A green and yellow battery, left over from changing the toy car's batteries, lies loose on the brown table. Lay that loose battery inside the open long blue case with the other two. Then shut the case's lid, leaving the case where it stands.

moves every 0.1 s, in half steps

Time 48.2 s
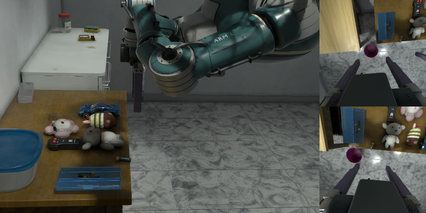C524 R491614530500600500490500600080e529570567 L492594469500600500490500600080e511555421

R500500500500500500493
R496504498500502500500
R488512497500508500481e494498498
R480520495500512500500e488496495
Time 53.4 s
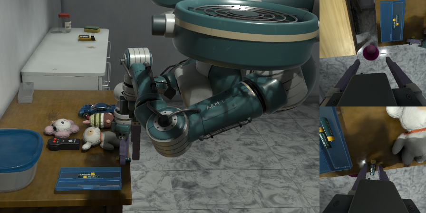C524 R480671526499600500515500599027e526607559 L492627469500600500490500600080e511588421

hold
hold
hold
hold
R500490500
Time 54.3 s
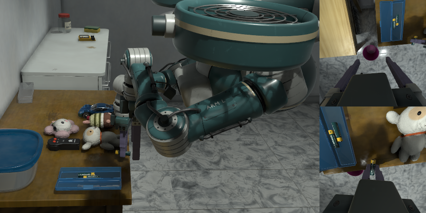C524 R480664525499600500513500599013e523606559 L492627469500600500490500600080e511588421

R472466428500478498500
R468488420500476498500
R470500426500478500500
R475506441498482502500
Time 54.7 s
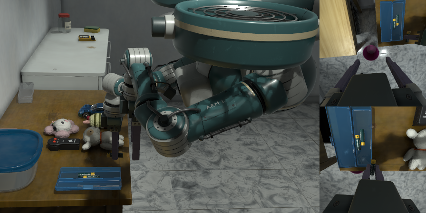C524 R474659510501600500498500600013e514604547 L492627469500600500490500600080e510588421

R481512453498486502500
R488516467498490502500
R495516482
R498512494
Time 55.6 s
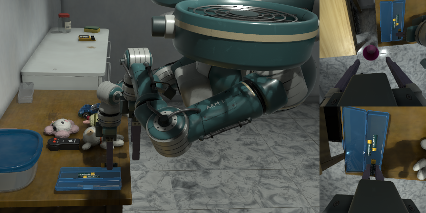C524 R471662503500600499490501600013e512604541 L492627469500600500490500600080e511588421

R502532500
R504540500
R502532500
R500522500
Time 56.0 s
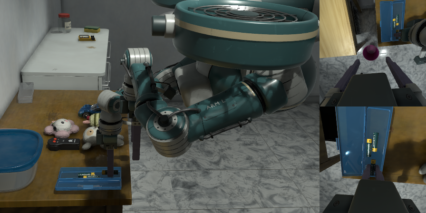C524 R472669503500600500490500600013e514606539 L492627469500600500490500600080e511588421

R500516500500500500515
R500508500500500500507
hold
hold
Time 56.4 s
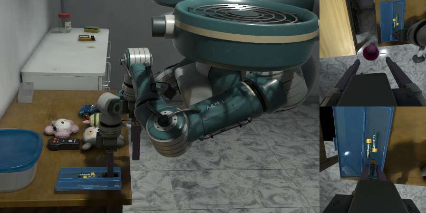C524 R472670503500600500490500599022e514606539 L492627469500600500490500600080e510588421

hold
hold
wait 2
R500476500 L488508505508498504500e503498488
R500450502 L471520512515496511500e505498474
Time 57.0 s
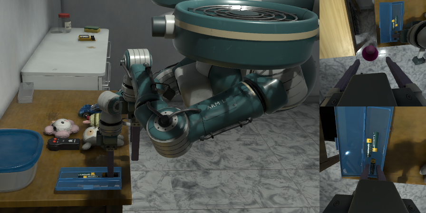C524 R472669503500600499490501599020e514606539 L491627469499600502490498599080e511588420

R501424516 L455530519525496515500e510500463
R506420534 L447536525531496520500
R510434565 L440540527535494522500
R517460589 L440542527537494522500
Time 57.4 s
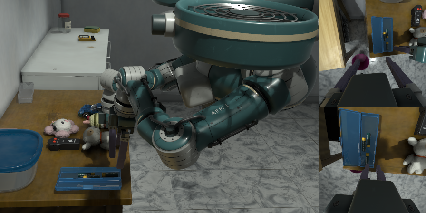C524 R473654511499600499490501600020e513603547 L479635474485596523488476596080e514590414

R520476605 L441542525537494522500
R518484603 L443540525535494522500
R517486595 L445540523535492522500
R515488581 L447536521533492520500
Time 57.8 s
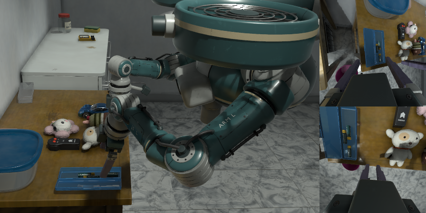C524 R476651529499600499490501599020e520600562 L470642478472587541489455589080e520597410

R512490565 L455536517529494518500
R509492551 L461538514523496517500
R506494536 L473542511517496513500
R505496522 L484542507
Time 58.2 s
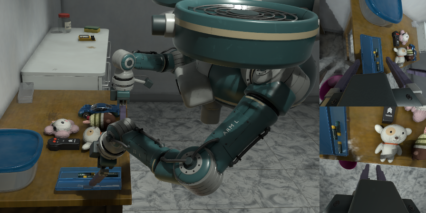C524 R478649540500600499490501599020e524597569 L462651481461575554492439579080e525603411

R501498510 L492534504506498502500
R500500504 L496522502502500502500
L500512500
hold
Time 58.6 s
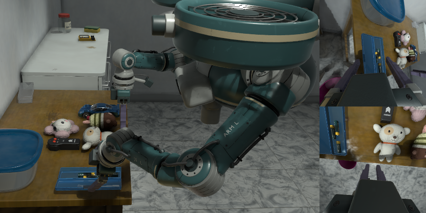C524 R478649541500600499490501599020e525596570 L461655481461574554493438578080e526605412

hold
hold
L500516506
L499532514
L499540520
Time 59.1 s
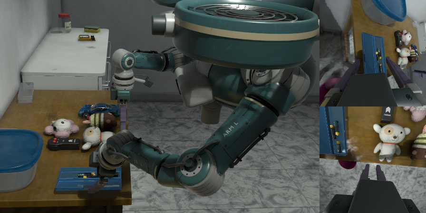C524 R478649541500600499490501600020e525596570 L461658483461574554493438578080e526605414

L499534522
L499522522
L499508524
L499494516
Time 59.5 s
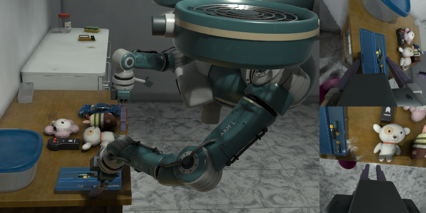C524 R478649541500600500490500600020e525596570 L461663486461574555493438578080e526607419

L500482508
L498470504
L498464508
L497460516
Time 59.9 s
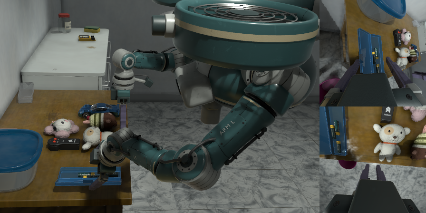C524 R478649541500600499490501599020e525596570 L460659488460574554493438578080e525606419

L497458524e484488505
L498460536e481486515
L496466542
L497474550
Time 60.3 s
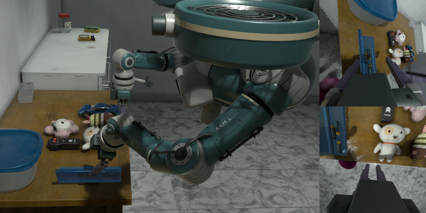C524 R478649541500600499490501600020e525596570 L460650495460574554493438579080e522604422

L495484554
L497496556
L497504556
L497512550
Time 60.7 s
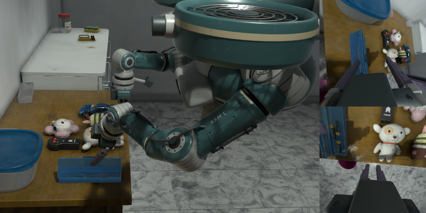C524 R478649541500600500490500600020e525596570 L459648504461574554493438578080e519602431

L498516542
L498518536
L498520530
L499520524
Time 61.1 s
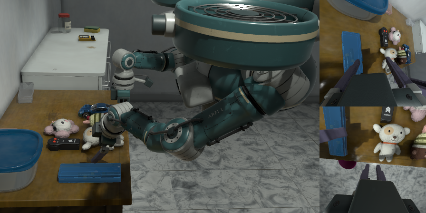C524 R478649541500600500490500600020e525596570 L458652513461574554492438578080e519601440

L499520516
L499518510
L500516504
L500512502
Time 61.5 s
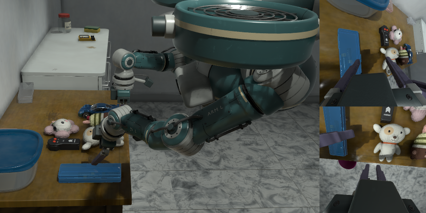C524 R478649541500600500490500600020e525596570 L458656516460574555493438578080e519601444

L500512500
L500508500
hold
L500506500
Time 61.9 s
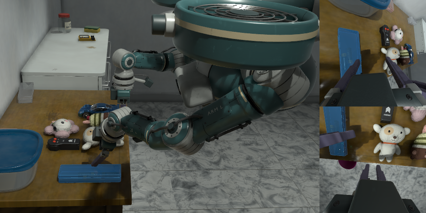C524 R478649541500600499490501600020e525596570 L458657516460574554493439579080e520601444

hold
hold
L502478498
L504450494
L511426483
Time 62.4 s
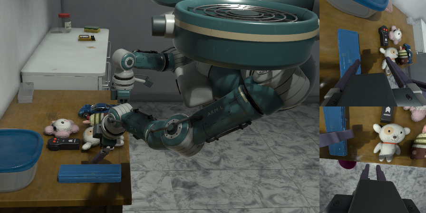C524 R478649541500600499490501600020e525597570 L458652515461574554493439579080e519601442

L516422473e489498443
L518432471
L515446475
L513462483
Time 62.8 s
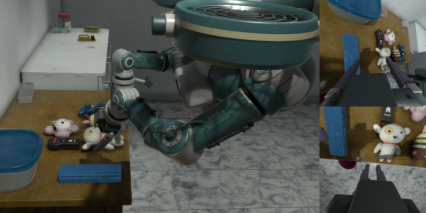C524 R478649541500600499490501599020e525597570 L461640511460574554493438578080e518600433

L509474488
hold
hold
L500500500
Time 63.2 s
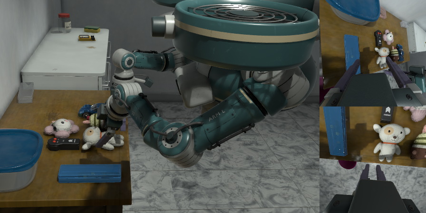C524 R478649541500600499490501600020e525597570 L462636509460574554493438578080e517600431

hold
hold
hold
hold
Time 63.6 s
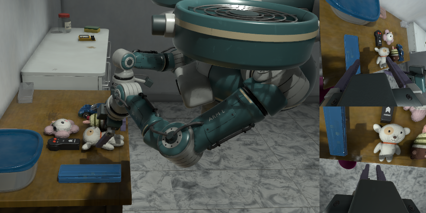C524 R478649541500600499490501600020e525597570 L462636509460574554493438578080e517600431

hold
hold
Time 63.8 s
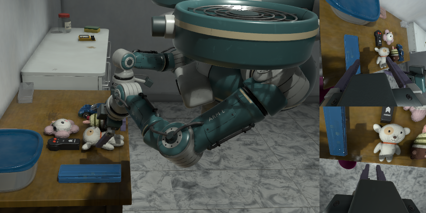C524 R478649541500600499490501600020e525597570 L462636509460574554493438578080e517600431

hold
hold
hold
hold
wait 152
done
